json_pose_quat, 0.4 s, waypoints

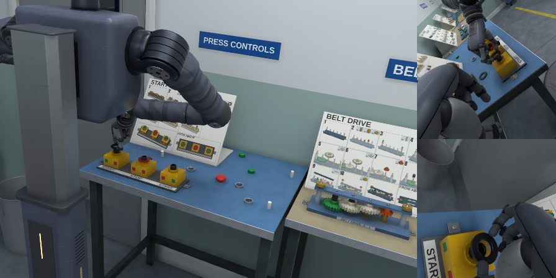R 338 93 76, 0 1 -100, 71 70 1, 23, tips 16 20 106, 16 73 108, 6 44 65, -10 42 58, -21 41 53. L 398 359 171, -5 -26 -97, 16 95 -26, 19, tips 15 -23 125, 15 -70 125, 6 -43 74, -10 -41 66, -22 -39 59. Camera -843 -676 700, 88 30 -38, 36 -93 8
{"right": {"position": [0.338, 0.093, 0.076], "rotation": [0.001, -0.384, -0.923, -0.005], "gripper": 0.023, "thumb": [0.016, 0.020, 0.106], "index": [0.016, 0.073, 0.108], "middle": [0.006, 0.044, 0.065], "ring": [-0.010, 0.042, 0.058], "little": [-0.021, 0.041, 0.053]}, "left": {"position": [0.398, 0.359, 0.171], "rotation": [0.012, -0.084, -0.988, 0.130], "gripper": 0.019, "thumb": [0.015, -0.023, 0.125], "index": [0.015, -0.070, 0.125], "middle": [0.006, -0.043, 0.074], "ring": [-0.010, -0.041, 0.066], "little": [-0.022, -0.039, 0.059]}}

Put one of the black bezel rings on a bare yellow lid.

{"right": {"position": [0.336, 0.092, 0.070], "rotation": [0.005, -0.384, -0.923, -0.006], "gripper": 0.008, "thumb": [0.016, 0.024, 0.105], "index": [0.017, 0.069, 0.106], "ring": [-0.010, 0.041, 0.058], "little": [-0.021, 0.040, 0.053]}, "left": {"rotation": [0.013, -0.084, -0.988, 0.130], "gripper": 0.018, "ring": [-0.010, -0.040, 0.065], "little": [-0.021, -0.039, 0.059]}}
